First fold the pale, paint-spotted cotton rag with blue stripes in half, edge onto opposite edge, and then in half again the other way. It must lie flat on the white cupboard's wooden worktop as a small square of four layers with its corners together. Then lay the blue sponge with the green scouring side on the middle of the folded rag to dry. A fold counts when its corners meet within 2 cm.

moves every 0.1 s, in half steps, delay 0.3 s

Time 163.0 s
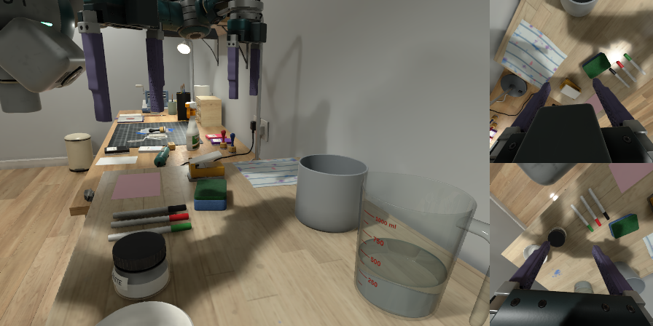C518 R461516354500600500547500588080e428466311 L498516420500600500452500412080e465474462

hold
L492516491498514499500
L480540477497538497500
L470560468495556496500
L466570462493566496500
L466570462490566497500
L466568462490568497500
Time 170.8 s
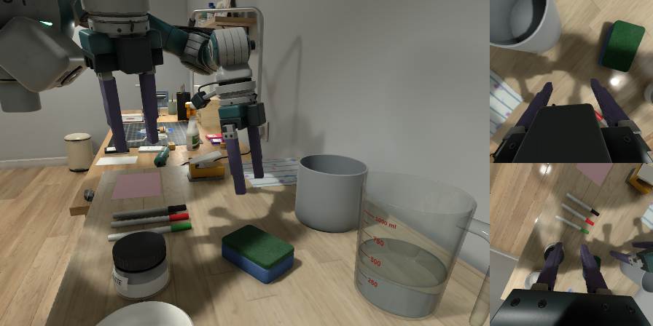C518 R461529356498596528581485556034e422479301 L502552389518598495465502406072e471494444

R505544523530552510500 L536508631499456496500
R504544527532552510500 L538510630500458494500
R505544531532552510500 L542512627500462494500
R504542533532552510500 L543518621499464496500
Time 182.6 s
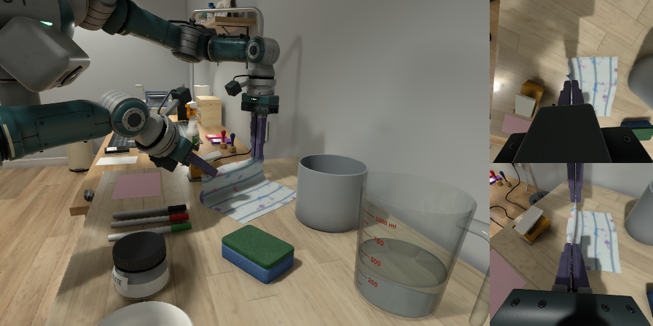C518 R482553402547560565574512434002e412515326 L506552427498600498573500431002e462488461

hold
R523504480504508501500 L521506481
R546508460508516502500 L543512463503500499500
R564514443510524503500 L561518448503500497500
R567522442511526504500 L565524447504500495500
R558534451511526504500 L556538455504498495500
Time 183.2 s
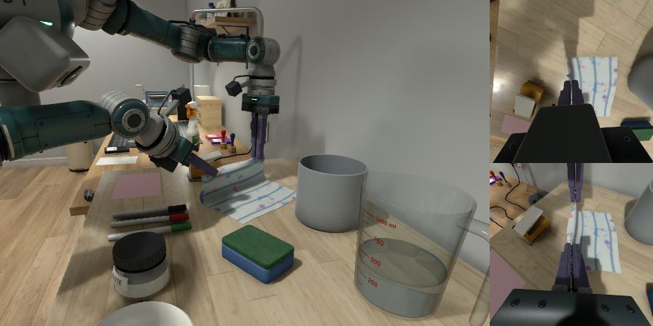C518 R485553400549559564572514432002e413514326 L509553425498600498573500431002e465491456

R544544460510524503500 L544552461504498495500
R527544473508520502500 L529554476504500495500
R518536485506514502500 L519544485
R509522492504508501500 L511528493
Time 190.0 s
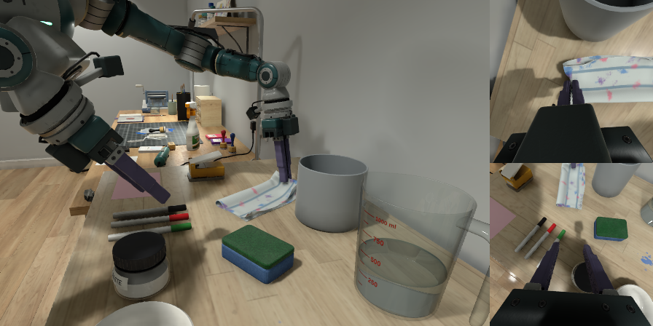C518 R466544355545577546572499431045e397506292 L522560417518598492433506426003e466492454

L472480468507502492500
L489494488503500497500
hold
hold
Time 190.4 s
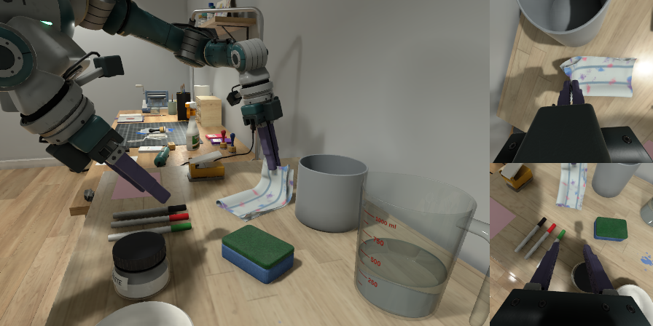C518 R466544355545577546572499431045e397505292 L514552409527596499433518428003e466491455

hold
L500500500
L487500488503502497500
L466504468506508494500
L447508448510512488500
L438510438511512485500
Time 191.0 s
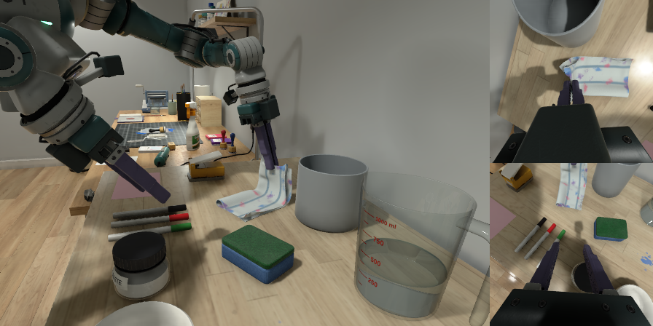C518 R466544355545577546572499431045e397505292 L514552409528596499433518428003e466491455

L438520436511512485500
L444538444511512485500
L457548457509510486500
L472546470508508488500
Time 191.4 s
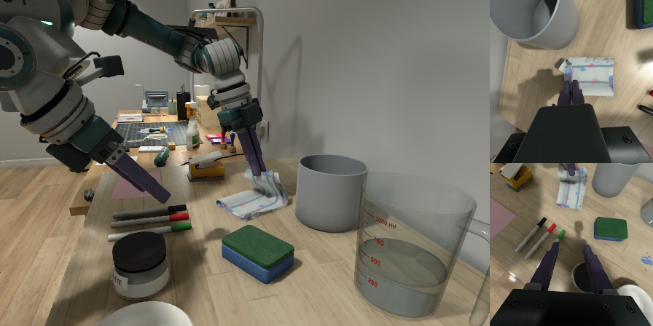C518 R466544355545577546572499431045e397505292 L504554399536593503430529434003e466497449

L484536484505504491500
L494518494
hold
hold
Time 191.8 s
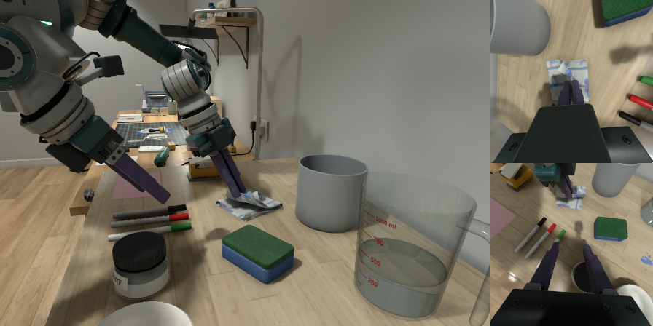C518 R466544355545577546572499431045e397505292 L496562391544589506429539441003e465505442

hold
hold
L501496498500500500540
L500492500500500500540
L500488500500500500540
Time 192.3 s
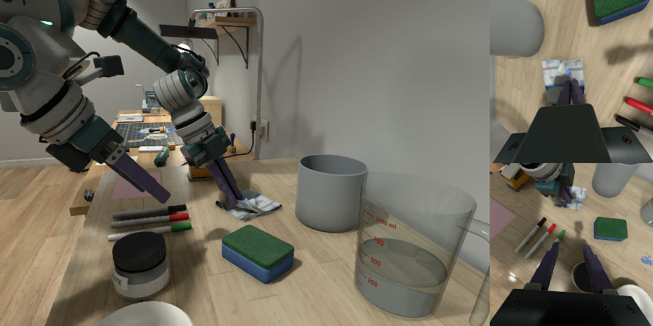C518 R466544355545577546572499431045e397505292 L495564390545589506430540441003e465505442

L502488501502500501540
L500490500502500501540
L500488500500500500537
L500470500
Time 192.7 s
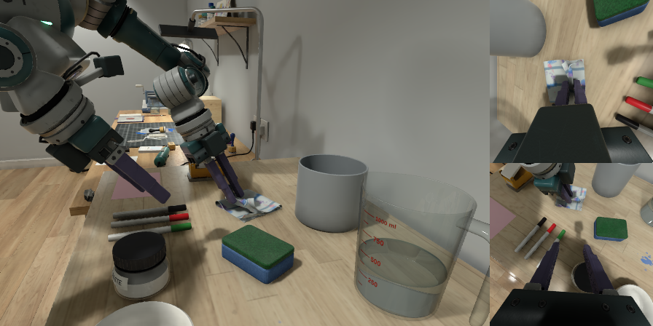C518 R466544355545577546572499431045e397505292 L495562390545589507430540441019e465505442

L501450503
L504442508
L504448514
L505466512
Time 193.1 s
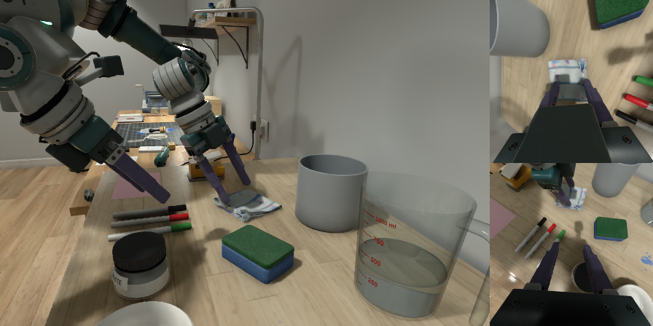C518 R466544355545577546572499431045e397505292 L495556390545589506430540441055e466503442

hold
L500498500
hold
hold
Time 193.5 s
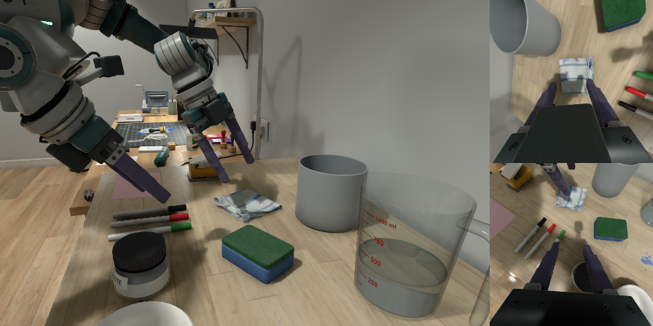C518 R466544355545577546572499431045e397505292 L496549392545589506430540441056e467500444

L506504475498498508525e511498478
L511506447494496513500
L515508421490494520500
L514508410486492523500
L518510399485492527500
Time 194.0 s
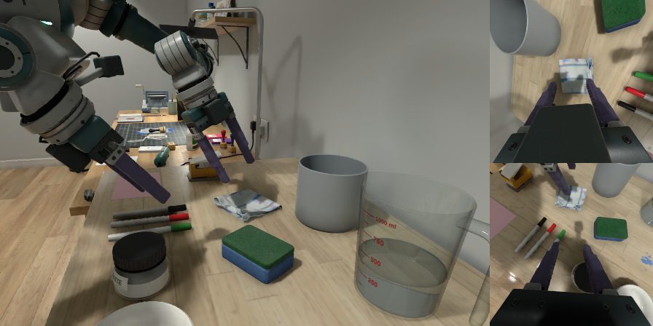C518 R466544355545577546572499431045e397506292 L497549389542590506429537440056e469500439

L519510395485492527500
L518510397485492527500
L515508406486492523500
L514506423488494517500
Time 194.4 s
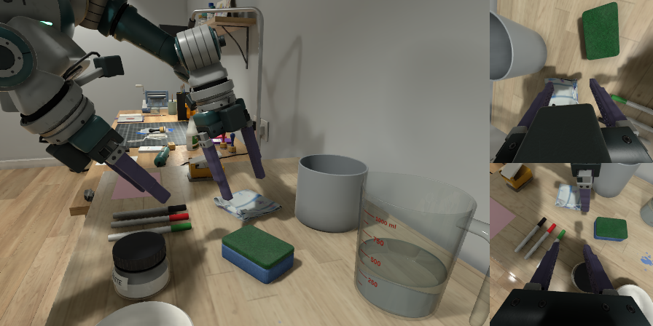C518 R466544355545577546572499431045e397506292 L500551371527596500428520434077e472501422

L511504438491494514500
L507502464493496508500
hold
L501500498
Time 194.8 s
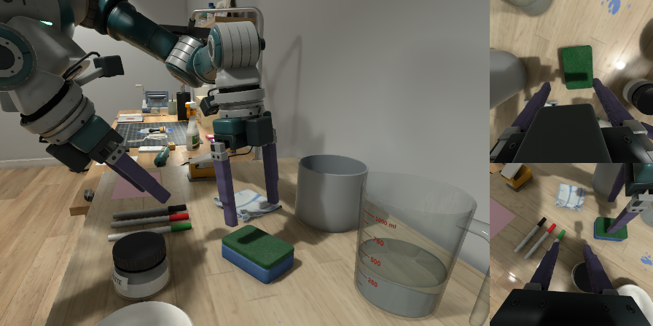C518 R466544355545577546572499431045e397506292 L503553353511599494429503429080e471497405

hold
hold
L502532501500502500500
L504560499
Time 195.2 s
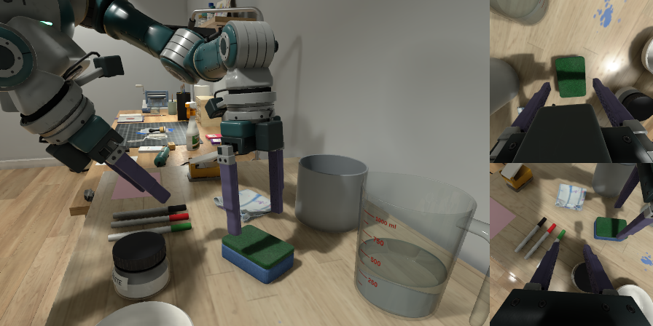C518 R466544355545577546572499431045e397506292 L503553350509599491430500428080e471497404

L503570499
L501558498
L500534500
hold
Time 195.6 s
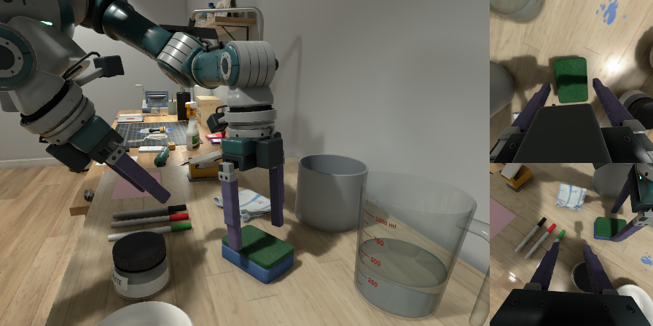C518 R466544355545577546572499431045e397506292 L504562350508599492430500429080e469499402

hold
hold
hold
L500500500500500500473
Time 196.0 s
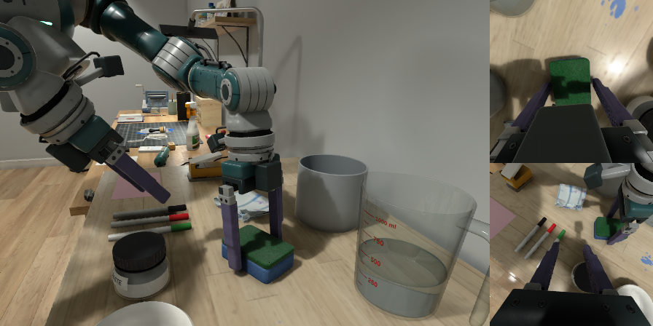C518 R466544355545577546572499431045e397506292 L504566350509599491430500429080e468500401

hold
hold
hold
hold
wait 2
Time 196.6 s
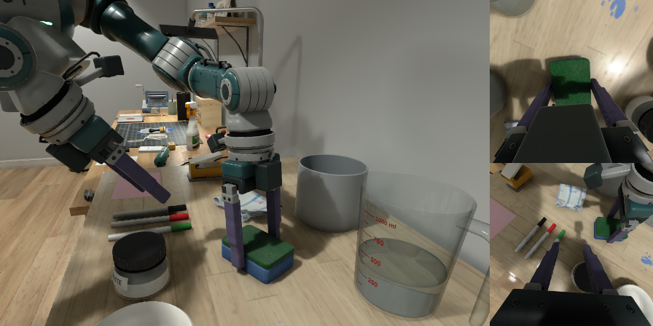C518 R466544355545577546572499431045e397506292 L504566350509599491430500429061e468500401

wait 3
L499470502
L499442508500496500500
L502440528501480496500
L500460546500460494500
